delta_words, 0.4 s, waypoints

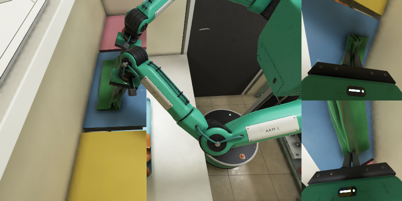R -187 565 578, -48 87 -5, -88 -48 4, 6. L -184 563 367, -48 88 -7, -88 -48 -2, 10. Base. Camera 1027, -7 86 50, 100 8 0

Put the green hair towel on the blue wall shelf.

R right 26 down 27 tipright 2 close 2 L right 26 down 27 away 1 tipright 2 close 4 B500500500
